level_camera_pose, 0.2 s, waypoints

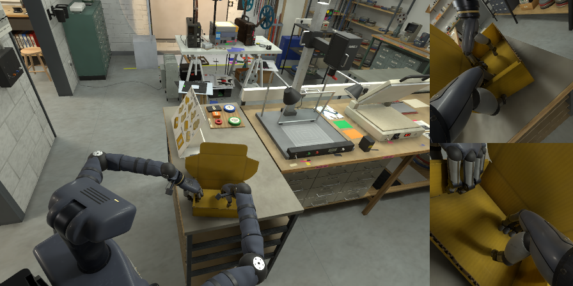R 131 982 747, 0 100 0, -31 0 95, 45, tips 14 17 124, 21 76 126, 4 77 125, -13 77 122, -27 79 109. L -35 977 737, 7 100 0, -100 7 0, 3, tips 16 -45 120, 21 -63 124, 4 -63 124, -12 -65 121, -28 -65 110. Base. Camera 1860, 5 63 77, 100 -8 0
R533746437500600500469500595045t500500500i500500500m500500500r500500500l500500500 L491744434507600500400507500003t500500500i500500500m500500500r500500500l500500500 B500500500

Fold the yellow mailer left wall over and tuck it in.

R533748437500600500469500595044t501501500r500499500 L491744434507600500400507500000t504473484i499522492m501512496r500504499l501503499
